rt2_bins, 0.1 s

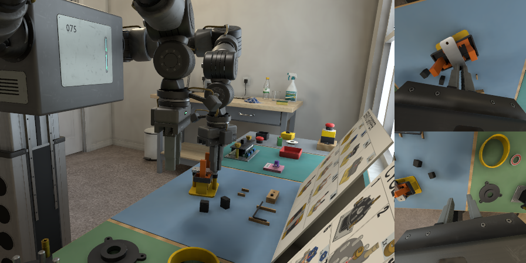R 440 -139 160, 0 0 -100, 11 -99 0, 30. L 481 93 77, 0 0 -100, 55 83 0, 7. Base. Camera 654 -676 361, -28 93 -23, 95 30 4

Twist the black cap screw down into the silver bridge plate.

0 128 128 128 128 128 128 185 128 129 128 128 128 115 254 128 128 128
